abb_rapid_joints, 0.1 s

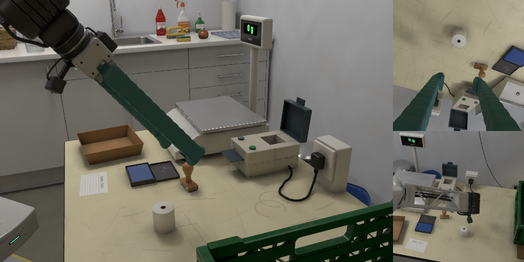R joints 4 7 117 49 51 -97, 765 188 192, 29 57 -77, -89 46 1, 85. Torso joints 180. Camera 1142 -459 521, -42 83 -37, 89 45 -3
MoveAbsJ [4.3,7.4,116.6,49.2,50.8,-96.9], vmax, fine, tool0;
g_MoveTo 85.3;
Set_torso [180.0];

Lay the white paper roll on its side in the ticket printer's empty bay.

MoveAbsJ [10.5,8.6,118.4,50.5,54.8,-106.5], vmax, fine, tool0;
g_MoveTo 85.9;
